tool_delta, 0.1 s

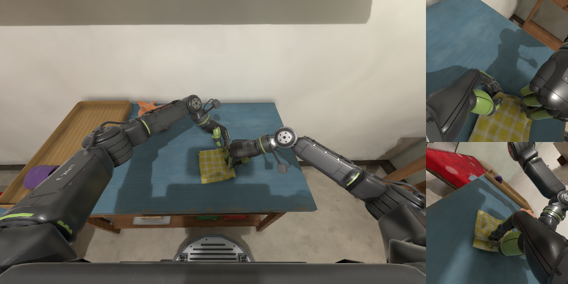R 69 536 312, -31 95 1, -95 -31 4, 0, tips 17 36 126, 26 48 125, 9 51 127, -10 43 56, -22 42 51. L 44 534 385, 25 65 -72, -64 -45 -63, 1, tips 15 -42 122, 23 -57 125, 7 -58 125, -10 -43 56, -22 -42 51. Base. Head 0 51. Camera 1330, 0 78 62, 100 0 0

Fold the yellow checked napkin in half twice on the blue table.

R500499501503500500500t501527490i494489496m496486493r500500500l501499501 L500500500500500500499t502486494i498507497m499508496r500500500l500500500 B500500500 E500499
